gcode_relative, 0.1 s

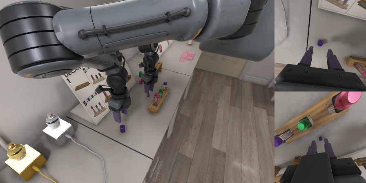R 315 -51 851, 0 0 -100, 31 95 0, 28. L 323 246 913, 0 0 -100, 1 -100 0, 46. Camera 46 624 1440, 35 -68 -64, -89 -46 0

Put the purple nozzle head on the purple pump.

T1 G91 G1 X-0.1 Y0.1 Z-9.5 A0.0 B0.0 C0.7 S28.1
